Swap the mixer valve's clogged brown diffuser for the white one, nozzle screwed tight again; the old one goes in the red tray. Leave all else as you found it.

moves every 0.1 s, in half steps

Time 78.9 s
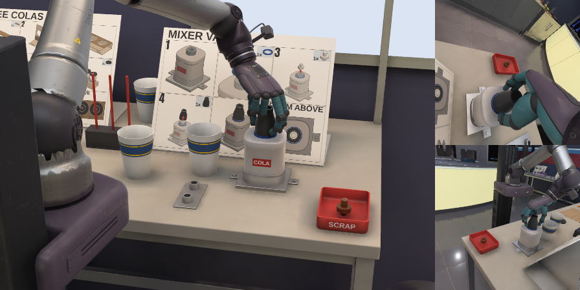C524 R529653603500600500567500426053t511513624i525581626m505580626r490542557l478541552e443566573

R500466497t504471499i499527500m501529500r500498506l500499503
R500448497r500499504l501499505
R500424497500492500500t501490498m501511499l500500503
R498406496500482500500i500503500r500500502l500500503
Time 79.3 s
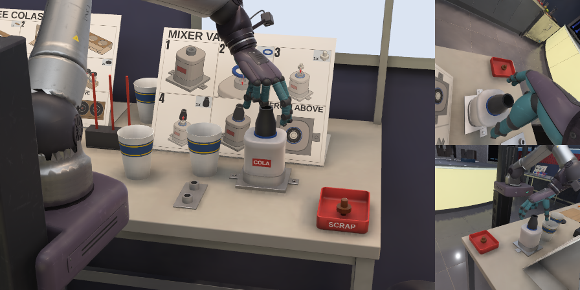C524 R529644603500600500568500427096t515487623i524605624m506606625r490541562l478540557e443562571

R494390492500458500500
R486384482500434500500r500500502
R469392462500418500500r500500502l501500501
R451410444500412500500r500500502
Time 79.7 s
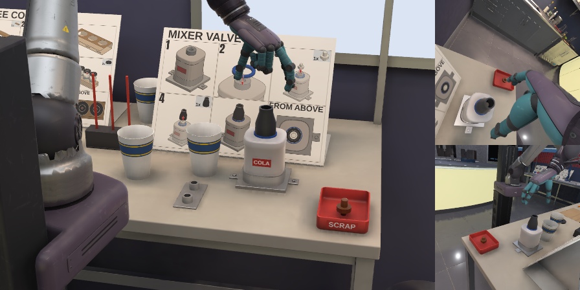C524 R526625600500600500590500456096t515487623i524606624m506606625r490541564l479540558e437547558

R439444428500412500500
R433472422500418500500r500499501l500499501
R437492429500430500500
R447500443500444500500
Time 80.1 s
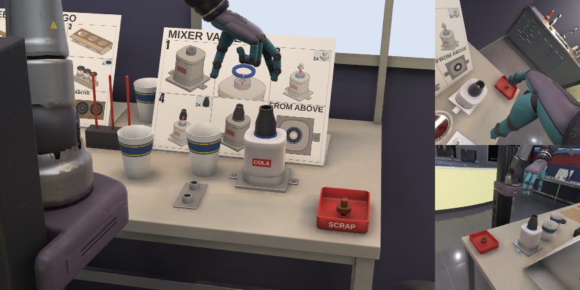C524 R515620588500600500600500501096t514487623i524606624m506606625r490540566l479539560e432531530

R466502463500464500500
R483502480
hold
hold
